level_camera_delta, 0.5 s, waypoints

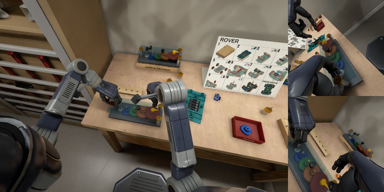R 40 521 336, 0 100 0, -22 0 97, 29, tips 15 25 124, 24 69 125, 6 69 125, -9 40 66, -22 39 60. L -166 604 376, 0 100 0, -98 0 21, 25, tips 17 -27 124, 24 -67 125, 6 -67 125, -10 -43 56, -23 -41 51. Base. Head 12 55. Camera 685, 0 82 57, 100 0 0

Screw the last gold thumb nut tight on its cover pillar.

R500500500500500500499t500499500i500500500m500500500r500500500l500500500 L500499500500479500499t500499500i500501500m500499500r500500501l502500501 B500500500 E500500
